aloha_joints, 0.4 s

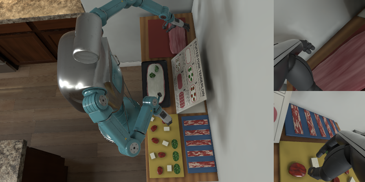R joints 30 44 -63 118 9 -103 108, 380 -260 937, 1 0 -100, 66 -75 0, 18, tips 15 24 124, 15 70 125, 6 44 74. L joints 78 48 -116 59 93 -17 12, 578 408 930, 0 0 -100, -99 10 0, 96, tips 15 32 111, 21 -125 112, 4 -125 113. Torso joints 451. Base. Camera 288 -636 2367, -4 39 -92, 99 -11 -9
[1.367, 0.832, -2.031, 1.036, 1.618, -0.299, 0.210, 1.00, 0.015, 0.032, 0.111, 0.021, -0.125, 0.112, 0.004, -0.125, 0.113, 0.531, 0.770, -1.101, 2.065, 0.160, -1.801, 1.885, 0.19, 0.015, 0.024, 0.124, 0.015, 0.070, 0.125, 0.006, 0.044, 0.074, 0.451, 0.000, 0.000, 0.000]

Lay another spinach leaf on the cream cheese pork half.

[1.367, 0.831, -2.031, 1.035, 1.618, -0.299, 0.210, 1.00, 0.014, 0.032, 0.110, 0.021, -0.125, 0.112, 0.004, -0.125, 0.113, 0.501, 0.886, -0.954, 1.881, 0.269, -1.678, 1.920, 0.19, 0.015, 0.024, 0.124, 0.015, 0.069, 0.125, 0.006, 0.044, 0.074, 0.452, 0.000, 0.000, 0.000]
